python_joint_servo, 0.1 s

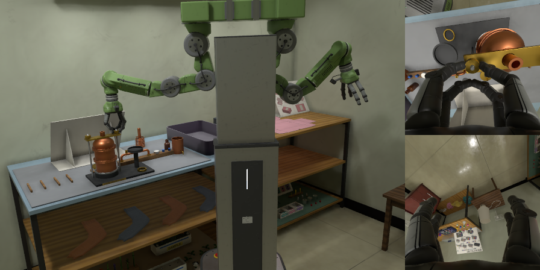R joints 87 -32 73 95 113 157 21, 104 -569 1134, 3 -34 -94, 100 8 0, 126, tips 18 -74 147, 18 74 147, -18 74 147, -18 -74 147. L joints 84 -13 82 36 132 131 -16, 126 629 1017, 0 0 -100, -43 90 0, 19, tips 19 17 146, 18 -19 146, -18 -6 142, -18 4 142. Torso joints 836. Base. Camera -1645 190 1454, 96 0 -26, -1 -100 -4
right.servo_j([1.512, -0.553, 1.265, 1.660, 1.969, 2.740, 0.370])
right.gripper.move(0.126)
right.move_thumb(0.018, -0.074, 0.147)
right.move_index(0.018, 0.074, 0.147)
right.move_middle(-0.018, 0.074, 0.147)
right.move_ring(-0.018, -0.074, 0.147)
left.servo_j([1.462, -0.235, 1.424, 0.626, 2.305, 2.290, -0.278])
left.gripper.move(0.019)
left.move_thumb(0.019, 0.017, 0.146)
left.move_index(0.018, -0.019, 0.146)
left.move_middle(-0.018, -0.006, 0.142)
left.move_ring(-0.018, 0.004, 0.142)
torso.move(0.836)
base.move(0.000, 0.000, 0.000)

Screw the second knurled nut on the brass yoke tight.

right.servo_j([1.511, -0.553, 1.266, 1.660, 1.969, 2.740, 0.371])
left.servo_j([1.460, -0.250, 1.448, 0.609, 2.314, 2.276, -0.415])
left.gripper.move(0.005)
left.move_thumb(0.019, -0.009, 0.134)
left.move_index(0.018, 0.017, 0.127)
left.move_middle(-0.018, 0.015, 0.130)
left.move_ring(-0.018, -0.016, 0.130)
